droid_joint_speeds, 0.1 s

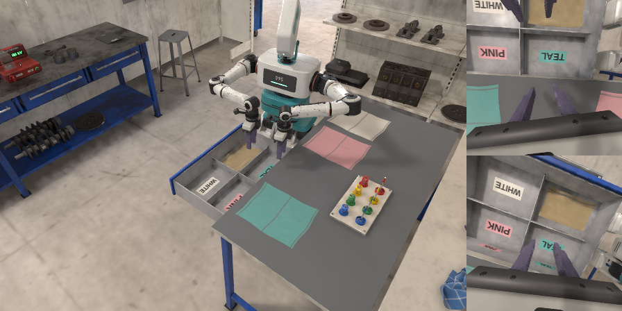R joints 88 9 -82 85 -93 97 -20, 453 11 914, 0 0 -100, -99 -11 0, 48. L joints 108 43 -108 107 102 -81 -22, 438 185 914, -1 0 -100, -99 -11 1, 48. Torso joints 322. Base. Camera 1602 698 2052, -60 -42 -67, -56 83 -2

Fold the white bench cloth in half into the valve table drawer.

[0.01, -0.20, 0.00, -0.12, 0.00, 0.01, 0.70, 0.63, -0.08, 0.04, 0.06, -0.34, 0.01, -0.09, -0.97, 0.63, 0.000, 0.000, 0.000, 0.00]
